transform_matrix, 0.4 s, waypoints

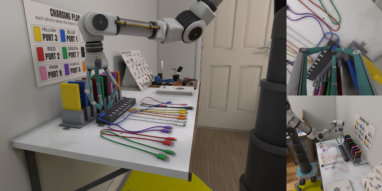R 576 -43 73, -2 -6 -100, 99 10 -2, 27, tips 0 -28 199, 8 5 199, -20 12 200. Base. Camera 214 562 286, 30 -92 -25, -95 -30 -2
matrix: -0.102 0.995 -0.018 0.576 0.993 0.101 -0.064 -0.043 -0.062 -0.024 -0.998 0.073; gripper: 0.027; thumb: 0.000 -0.028 0.199; index: 0.008 0.005 0.199; middle: -0.020 0.012 0.200
base: 0.000 0.000 0.000

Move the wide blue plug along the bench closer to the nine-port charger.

matrix: -0.103 0.995 -0.018 0.576 0.993 0.102 -0.064 -0.043 -0.062 -0.024 -0.998 0.073; gripper: 0.021; thumb: 0.000 -0.029 0.199; index: 0.010 0.005 0.199; middle: -0.009 0.006 0.199
